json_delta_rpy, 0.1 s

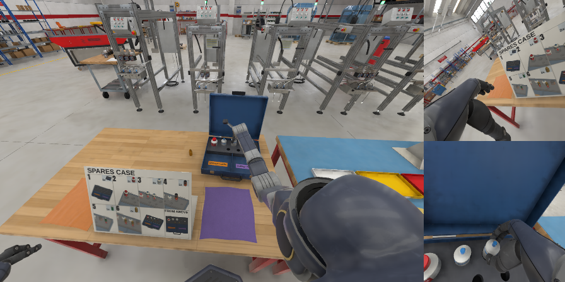R 658 -504 76, 31 12 -94, 41 -91 2, 29, tips 15 27 124, 23 71 125, 6 70 125, -10 43 56, -22 41 51. L 338 324 241, 26 0 -97, -97 0 -26, 96, tips 15 12 123, 21 -106 124, 4 -106 125, -13 -107 122, -28 -104 102. Base. Head -28 42. Camera 107 -40 703, 65 -35 -67, -47 -88 0

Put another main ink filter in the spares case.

{"right": {"position": {"x": 0.0, "y": 0.5, "z": -2.3}, "grip": 0.14, "index": {"index_x": 0.1, "index_y": -0.9, "index_z": -0.8}, "middle": {"middle_x": -0.7, "middle_y": -1.1, "middle_z": -1.1}}}
